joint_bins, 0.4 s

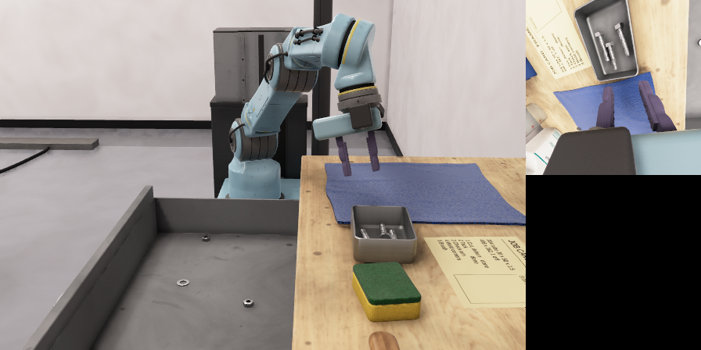R joints -21 48 -7 34 -17 95 -5, 723 246 265, 28 20 -94, -8 -97 -23, 33. Torso joints 356. Camera 1644 143 563, -94 -7 -33, -7 100 -1

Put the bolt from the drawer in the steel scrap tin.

127 121 126 133 123 139 122 178 128
